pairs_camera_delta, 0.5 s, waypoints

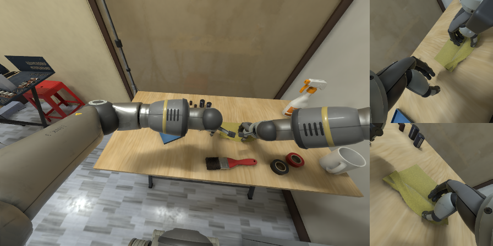R 285 64 621, 0 64 77, 9 -76 64, 34, tips 12 16 105, 18 62 105, 3 62 105, -11 63 103, -23 65 92. L 130 39 572, 0 65 76, -40 70 -59, 25, tips 13 -21 104, 18 -59 105, 3 -58 105, -10 -58 102, -23 -60 92. Camera 528, 0 -65 -76

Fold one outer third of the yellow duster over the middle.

R: position x=+0 y=+6 z=+0 rotation rx=+0.1 ry=+0.0 rz=+0.0 grip=+33 thumb thumb_x=+2 thumb_y=-18 thumb_z=-1 index index_x=-1 index_y=+19 index_z=-2 middle middle_x=+0 middle_y=+19 middle_z=-2 ring ring_x=+0 ring_y=+14 ring_z=+0 little little_x=+0 little_y=+11 little_z=+0 | L: position x=+0 y=+0 z=+0 grip=+1 thumb thumb_x=+0 thumb_y=+1 thumb_z=+1 index index_x=+0 index_y=+0 index_z=+0 middle middle_x=+0 middle_y=+1 middle_z=+0 ring ring_x=+0 ring_y=+0 ring_z=+0 little little_x=+0 little_y=+0 little_z=+1
